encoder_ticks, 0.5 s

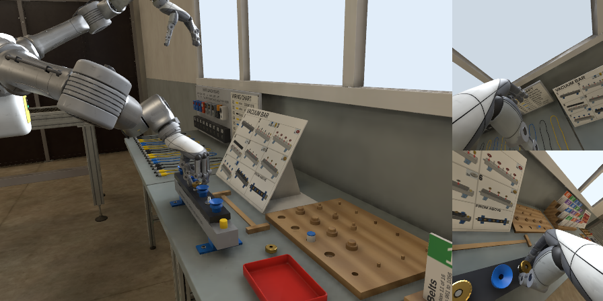R joints 35 78 -64 134 33 -97 127, 496 -417 96, 0 0 -100, 52 -85 0, 11, tips 15 32 134, 16 72 136, 7 47 80, -11 44 71. L joints 110 37 -67 70 -103 90 -123, 674 -29 506, 0 0 -100, -100 0 0, 104, tips 9 10 133, 25 -112 135, 6 -113 135, -11 -113 131. Torso joints 764. Camera 86 -1242 415, 51 82 -24, 84 -54 -5
2443,2933,1323,3574,2419,947,3499,11,15,32,134,16,72,136,7,47,80,-11,44,71,3304,2464,1287,2847,882,3068,647,104,9,10,133,25,-112,135,6,-113,135,-11,-113,131,764

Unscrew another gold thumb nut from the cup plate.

2373,3069,1298,3567,2269,1362,3171,0,17,43,131,18,60,133,7,47,73,-11,44,65,3302,2464,1287,2848,881,3067,648,104,9,10,133,25,-112,135,6,-113,135,-11,-113,131,766
